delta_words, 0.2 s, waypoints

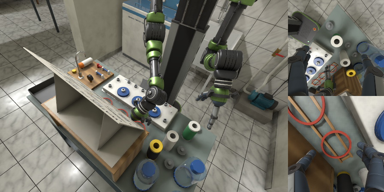R 49 699 383, 0 100 0, 91 0 41, 105, tips 0 -62 145, 12 61 146, -12 61 146. L 336 495 362, 0 100 0, -1 0 -100, 126, tips 0 75 145, 12 -74 147, -12 -74 147. Base. Camera 750, 9 76 65, 99 -12 0

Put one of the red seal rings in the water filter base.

R down 28 close 1t500500500i500500501m500500501 L left 1 tipaway 0 B500500500
